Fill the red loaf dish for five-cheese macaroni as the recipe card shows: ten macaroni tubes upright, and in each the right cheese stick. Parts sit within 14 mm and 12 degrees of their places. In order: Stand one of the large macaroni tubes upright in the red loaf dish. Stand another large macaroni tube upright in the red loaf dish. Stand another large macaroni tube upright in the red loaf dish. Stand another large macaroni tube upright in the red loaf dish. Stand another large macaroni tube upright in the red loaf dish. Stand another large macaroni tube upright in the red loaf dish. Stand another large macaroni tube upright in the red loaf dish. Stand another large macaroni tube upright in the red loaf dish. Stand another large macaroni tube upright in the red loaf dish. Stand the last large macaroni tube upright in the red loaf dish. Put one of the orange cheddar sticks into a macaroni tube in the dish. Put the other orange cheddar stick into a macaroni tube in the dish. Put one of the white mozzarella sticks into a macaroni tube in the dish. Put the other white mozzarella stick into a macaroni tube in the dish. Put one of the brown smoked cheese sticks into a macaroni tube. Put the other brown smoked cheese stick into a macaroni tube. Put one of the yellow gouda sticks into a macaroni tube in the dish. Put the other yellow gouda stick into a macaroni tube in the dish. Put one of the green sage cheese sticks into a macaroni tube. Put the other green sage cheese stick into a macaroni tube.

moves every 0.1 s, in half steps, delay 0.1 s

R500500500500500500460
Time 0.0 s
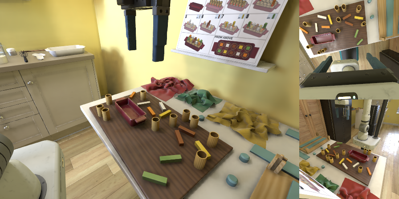C531 R493517325500600500549500413110e408462288

R501492506500498500460
R505480517500494500460
R513488541500486500460
R524510569500476500460
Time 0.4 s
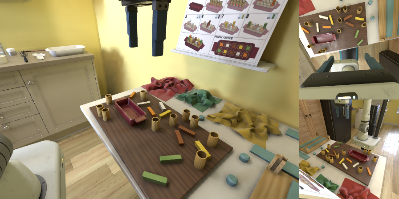C531 R494515327500600500551500414093e409462289

R529548587500466500460
R528584584500458500464
R522610569502452500500
R517626554502448500500
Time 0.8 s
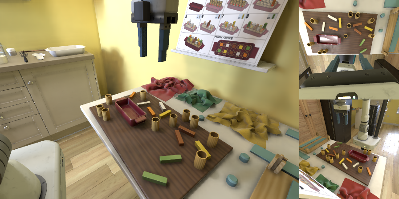C531 R499527344500600499571499430057e419462295

R513632541502446498500
R509634530502448498500
R507628519502454498500
R504616511500460500500
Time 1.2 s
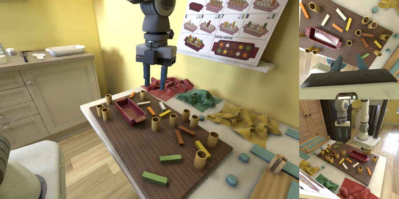C531 R502556352500600500593500463043e429465303

R501594506500470500500
R500572502500480500500
R500552500502486498500
R500538500500490498500
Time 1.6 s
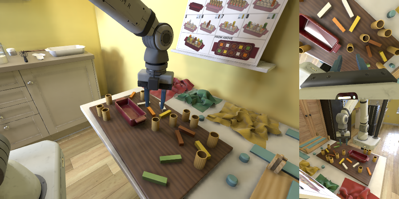C531 R502571353500600500598500478043e434467306

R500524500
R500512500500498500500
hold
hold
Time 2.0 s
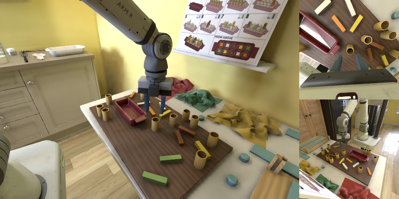C531 R502576353500600500598500482043e437468308

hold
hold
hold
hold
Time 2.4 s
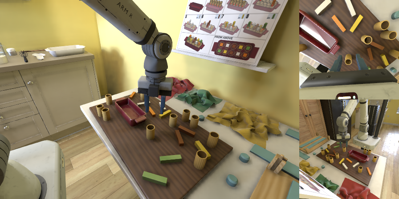C531 R502576353500600500598500482043e436468308

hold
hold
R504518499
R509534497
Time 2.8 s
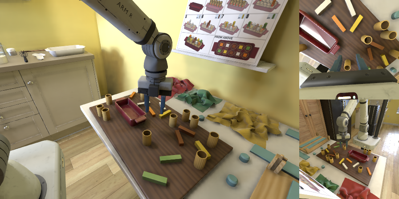C531 R502576353500600500598500482043e436468308

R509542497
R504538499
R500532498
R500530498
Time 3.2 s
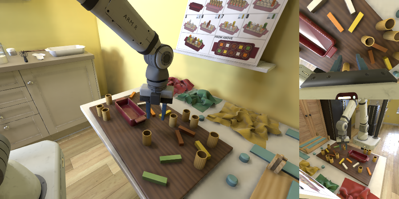C531 R503585352500600500598500482043e441470311

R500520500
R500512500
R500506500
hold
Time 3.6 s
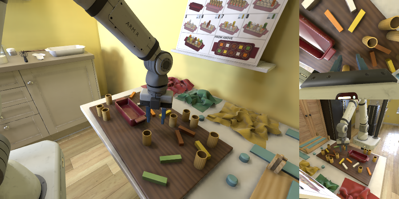C531 R503588352500600500598500482043e443471311

hold
hold
R500486500
R500472500
R498462500
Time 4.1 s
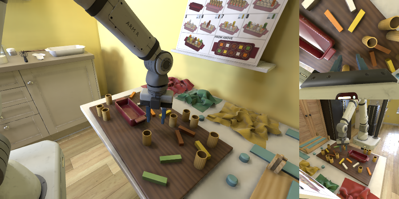C531 R504586352500600500598500482043e442470311

R498462500
R500470500
R500480500
R500490500
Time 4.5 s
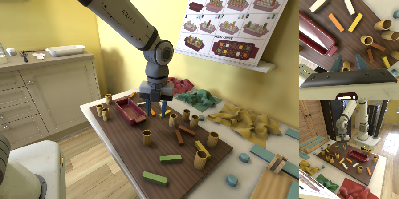C531 R503580352500600500598500482043e439469309

hold
hold
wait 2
R496488491
R490478478
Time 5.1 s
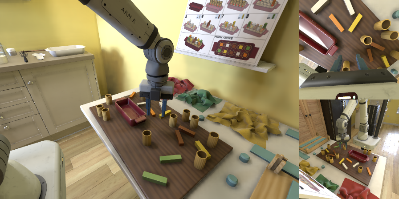C531 R503579352500600500598500482043e439469309

R477478447
R465492423
R464516418
R469538434
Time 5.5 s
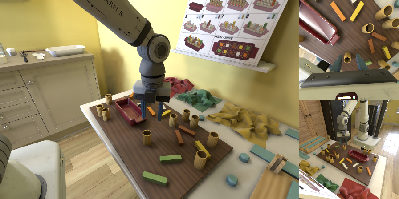C531 R498576341500600501598500482043e432466303

R482552462
R493552484
R499540496
R500526498
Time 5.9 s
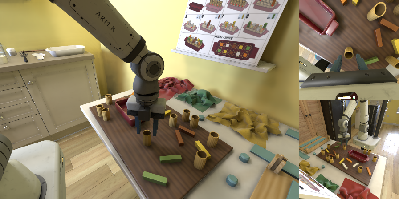C531 R495586334500600500598500482043e432465301

hold
hold
R500500502
hold
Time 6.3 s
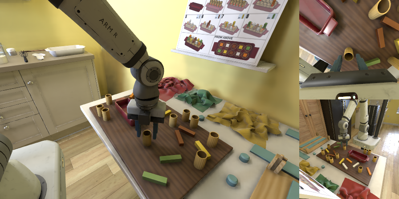C531 R495588334500600500598500482043e434466302

hold
R500500500500500500483
hold
hold
hold
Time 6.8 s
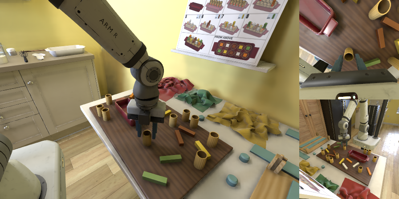C531 R495588334500600500598500482035e434466302

hold
hold
R500500500500500500496
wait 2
R500482500
R497462506
R487444526
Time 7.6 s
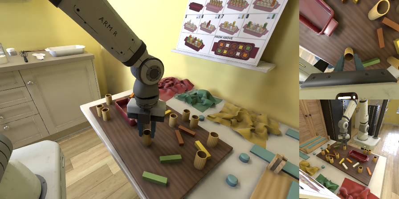C531 R495586334500600500598500482030e433466302

R474440554
R462444585
R453456605500500502500
R449470617
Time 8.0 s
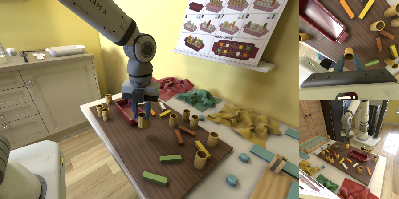C531 R489574346501600500598499482030e426464301

R448482619
R448492619
R449498617
R452502607
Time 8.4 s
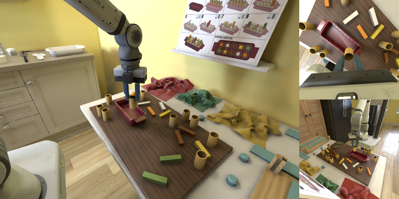C531 R479571370500600499598500482030e426465308

R459506592
R467512573
R476516557
R485516536
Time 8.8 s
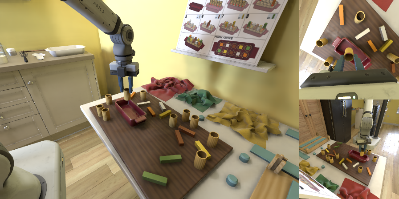C531 R471573388500600499598500482030e427468318

R493512519
R497508506
hold
hold
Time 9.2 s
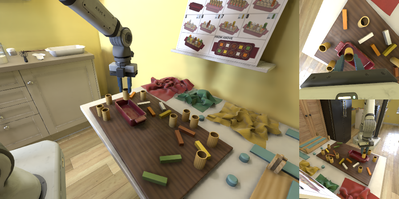C531 R469575391500600500598500482030e428469322

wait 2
R498510502
R495520505
R495530505
R497532504
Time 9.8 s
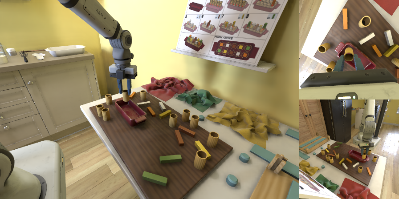C531 R469578392500600500598500482030e429470323

R499536504
R501536506
R501528504
R500518502
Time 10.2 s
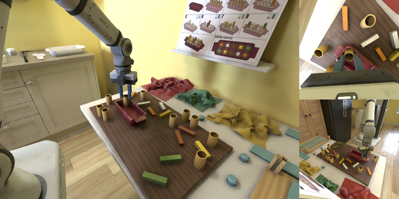C531 R469585393500600500598500482030e430472326

R500508500
R500504500
hold
hold
R500500500500500500514
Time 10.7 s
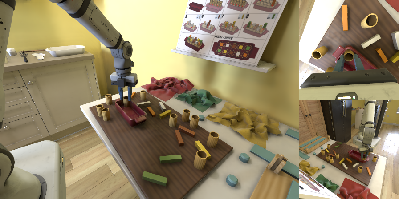C531 R469587393500600500598500482030e431473328

R500500500500500500505
hold
hold
hold
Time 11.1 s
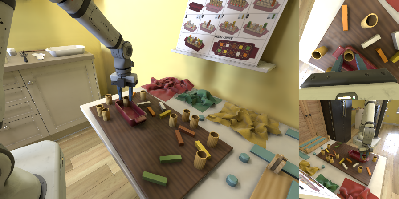C531 R469587393500600500598500482035e431473328

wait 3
R498480500
R494460501
R470446507
R442446516
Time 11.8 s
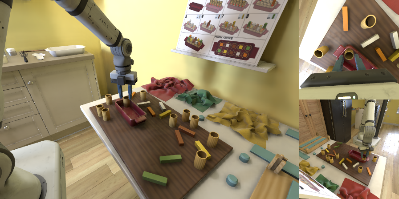C531 R468582393500600500598500482035e429471325

R418460526
R408480528500502500500
R417504524
R436516519
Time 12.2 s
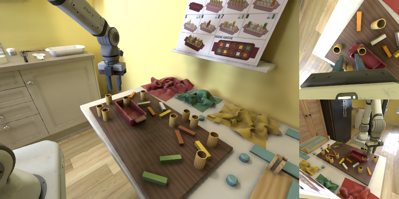C531 R454575397500600500598500481035e423469323

R462520509
R481518505
R494512501
hold
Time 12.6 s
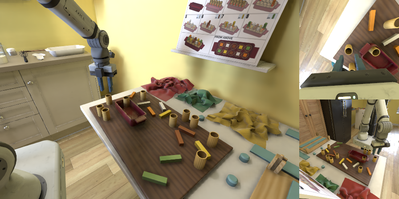C531 R445579400500600500598500481035e420469325

hold
hold
hold
R502516502500498500509
R503534505
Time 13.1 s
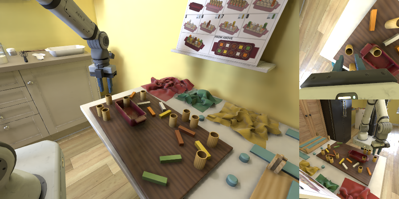C531 R444579400500600500598500481035e420469325

R503542505
R502536502
R500524500
R500516500
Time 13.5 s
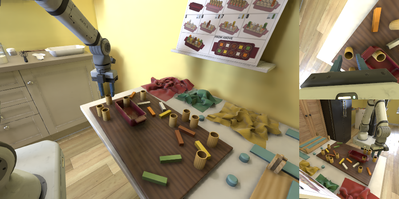C531 R445587401500600500598500482044e422472330

hold
hold
hold
R498500500500500500483
hold
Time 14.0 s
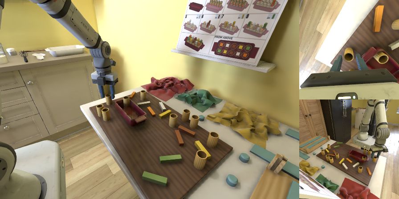C531 R445588401500600500598500482044e422472331

R500500500
hold
hold
hold
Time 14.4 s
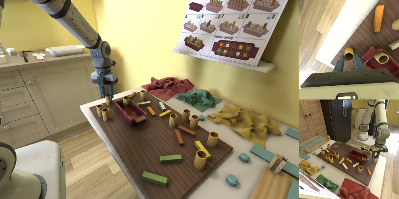C531 R445588401500600500598500482030e422472331

R500500500500500500496
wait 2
R500482500
R503460496
R518432489
R536418478
R565422465
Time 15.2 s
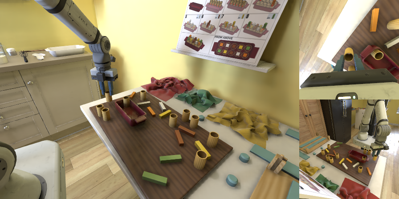C531 R447579399500600500598500482030e421469324

R585440454
R592468452
R585488454
R568504461
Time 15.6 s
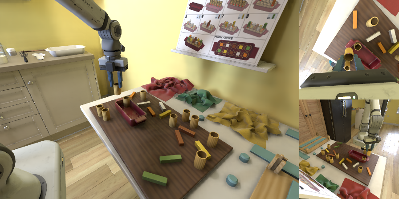C531 R464568391499600500598501482030e425467317

R552514471
R531518483
R516516493
R505508497
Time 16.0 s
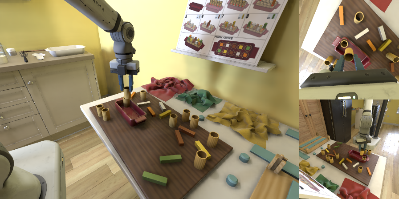C531 R473571386500600500598500482030e427468317

hold
R500500500
hold
hold
R500506500
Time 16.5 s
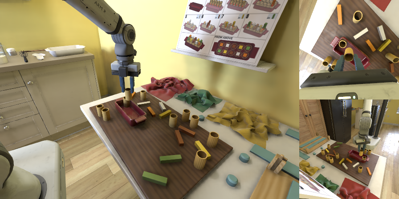C531 R473572385500600500598500482030e428468317

R498514500
R500524500
R500530500
R500538502
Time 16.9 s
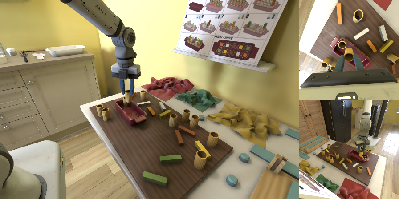C531 R473575385500600500598500482030e428468318

R499542504
R501540504
R501536504
R502526502
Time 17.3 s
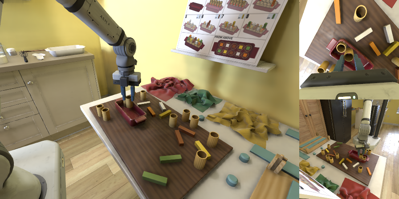C531 R473583386500600500598500482030e431470322

R500516502
R500506500
R500502500
R500502500
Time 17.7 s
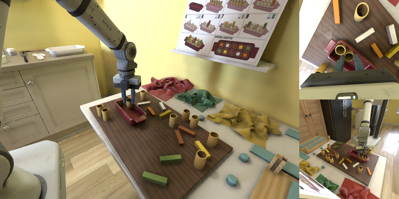C531 R473586386500600500598500482030e432471324

hold
hold
hold
R500498500500500500514
R500498500500500500505
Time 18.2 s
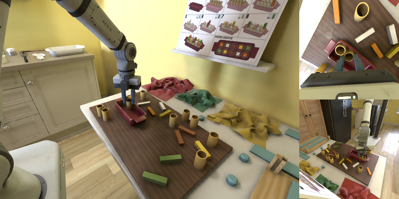C531 R473587386500600500598500482030e432471324

hold
R500500500
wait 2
R500484500
R496468497
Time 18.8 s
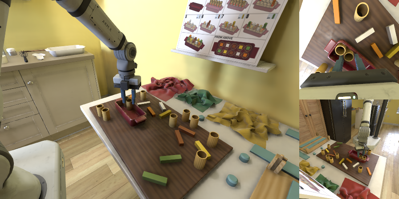C531 R473587386500600500598500482035e432471324

R484454487500496500500
R466452474500490500500
R441460455500484500500
R423474441500482500500
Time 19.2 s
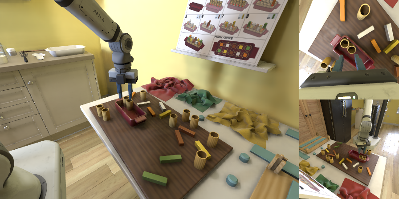C531 R469578383500600500599500486035e428468319

R422490439500482500500
R432502447500484500500
R447512458500486500500
R461516469500490502500
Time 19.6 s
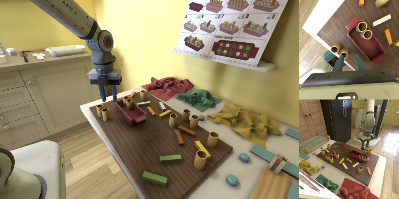C531 R453576371501600501600499499035e417463304

R475518479
R489516492498498500500
R496508497
hold
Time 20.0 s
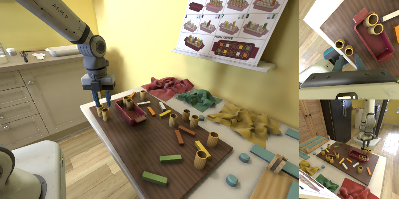C531 R450579368501600500600499502035e416463302

hold
R500500500
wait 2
R502514500502498502509
R504530503
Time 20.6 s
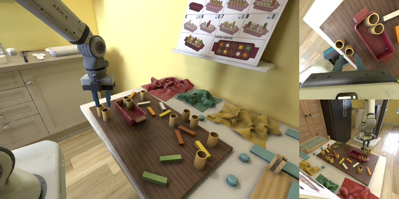C531 R450579368501600500600499502035e416463303

R504538503
R502534502
R498524500
R500516500
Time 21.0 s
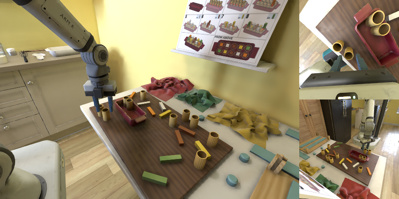C531 R450587368499600500600501503044e419464308

hold
R500502498
hold
hold
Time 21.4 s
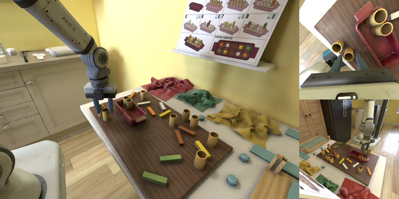C531 R450588368500600500600500503044e419464308

hold
R500500500500500500483
hold
hold
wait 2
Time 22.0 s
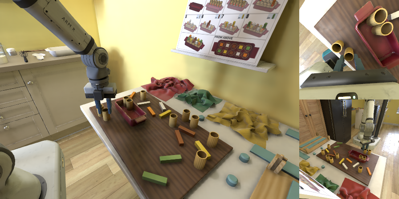C531 R450588368500600500600500503030e419464308

hold
R500500500500500500496
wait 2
R500482500
R504462503500502500500
R515434507500508500500
R534420512498512500500
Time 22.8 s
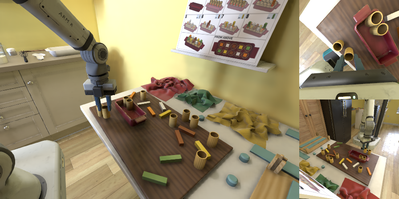C531 R451581369500600501600500501030e417463305

R563424523498516500500
R584442531498520500500
R591468535500520500500
R584486531500516500500
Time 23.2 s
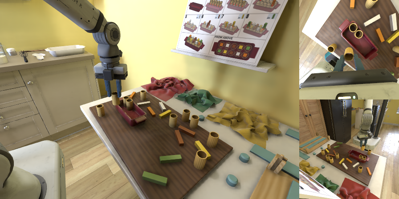C531 R464569373499600500599501489030e419464305

R567504524500510498500
R551514519500508498500
R530518512
R515514505500504500500
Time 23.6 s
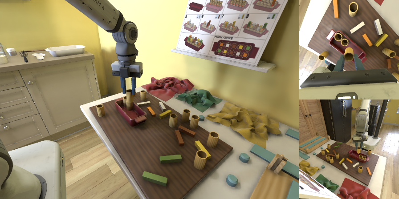C531 R477571378500600500598500482030e427467313

R504508501
hold
R500500500
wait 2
R500506500500498500500
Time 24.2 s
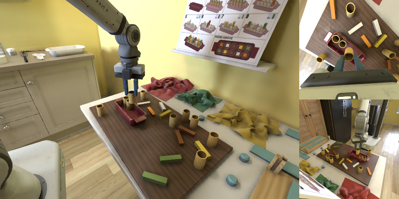C531 R478572378500600500598500481030e428467314

R500514500
R500524500500498498500
R500530500
R498538502
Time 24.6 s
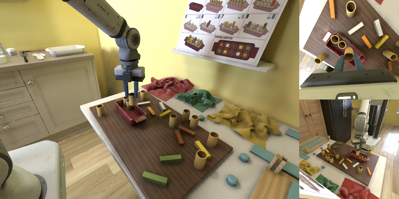C531 R478575378500600500598500482030e429468315

R499542504
R501542504
R501534504
R501524504
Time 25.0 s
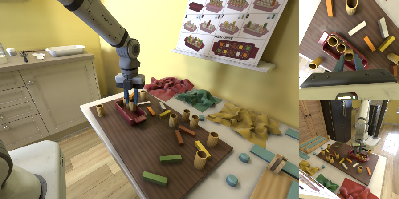C531 R478584379500600500598500482030e432470320

R500516502
R500508500
hold
R500502500
